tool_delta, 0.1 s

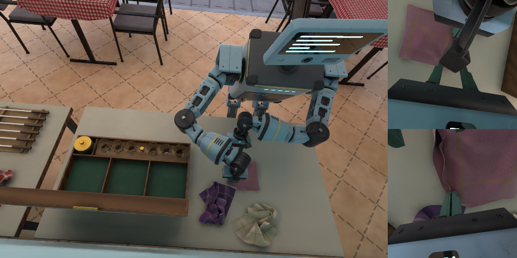R 249 1008 294, 1 100 -7, 100 -2 -5, 2. L 258 952 401, -10 89 -45, -99 -8 7, 40. Base. Camera 1022, 5 86 50, 100 -6 0

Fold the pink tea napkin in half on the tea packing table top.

R500500502500500500498 L500500501 B500500500
